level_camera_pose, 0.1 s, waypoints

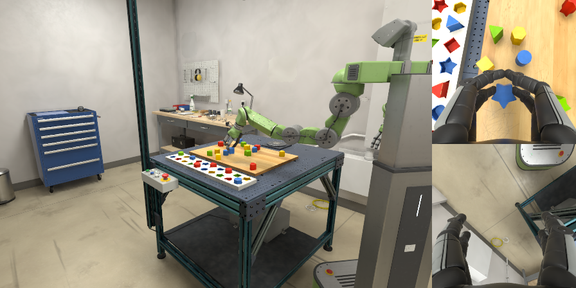R 1101 434 1553, 0 100 0, -99 0 -11, 126, tips 18 -74 147, 18 74 147, -18 74 147, -18 -74 147. L 76 415 1523, -36 87 34, 67 -1 74, 0, tips 18 7 143, 18 -5 142, -18 -20 147, -18 21 147. Base. Camera 523, 0 25 97, 100 1 0
R775609638500600500401500489126t500500500i500500500m500500500r500500500 L519604631464587534567499574000t500500500i500500500m500500500r500500500 B500500500

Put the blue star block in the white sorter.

L504604623457586526551499586000t500496498i500506497m500519493r500482493 B501500500
